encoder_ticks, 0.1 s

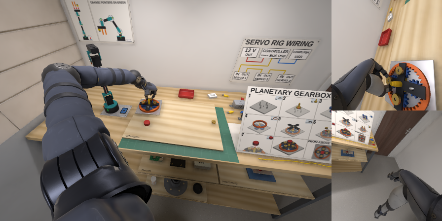R joints 38 123 -29 123 108 -51 18, 388 -434 268, 0 0 -100, 100 0 0, 96, tips 15 -12 123, 21 106 124, 4 106 125, -13 107 122, -28 104 102. L joints 7 98 -30 79 98 -29 -18, 462 686 56, 0 27 -96, -100 2 0, 9, tips 15 -30 125, 15 -62 126, 7 -44 74, -10 -41 66, -21 -39 60. Torso joints 584. Base. Head 52 40. Camera 103 67 545, 47 60 -64, 79 -62 0
2482,3444,1719,3452,3273,1462,2255,96,15,-12,123,21,106,124,4,106,125,-13,107,122,-28,104,102,2122,3158,1701,2952,3161,1720,1839,9,15,-30,125,15,-62,126,7,-44,74,-10,-41,66,-21,-39,60,584,0,0,2048,2638,2502

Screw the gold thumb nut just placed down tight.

2483,3445,1718,3452,3273,1462,2255,96,15,-12,123,21,106,124,4,106,125,-13,107,122,-28,104,102,2123,3159,1699,2952,3163,1721,1839,0,18,-51,118,19,-40,118,7,-44,71,-10,-41,63,-20,-39,57,584,0,0,2048,2638,2502
